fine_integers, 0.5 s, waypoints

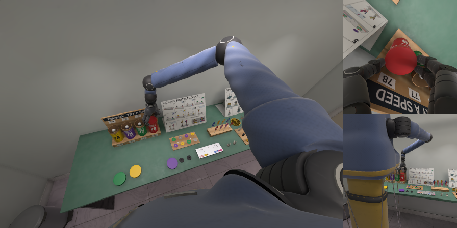R 754 -50 195, 11 8 -99, -58 81 0, 78, tips 0 -49 176, 15 51 178, -15 51 178. Base. Camera 134 -29 932, 63 -20 -75, -30 -95 0
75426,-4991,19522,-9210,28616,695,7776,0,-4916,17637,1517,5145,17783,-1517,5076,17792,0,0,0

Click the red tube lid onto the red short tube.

75473,-4980,19115,-9211,28619,702,6287,0,-3478,17439,1517,3936,17689,-1517,4008,17741,1,3,2
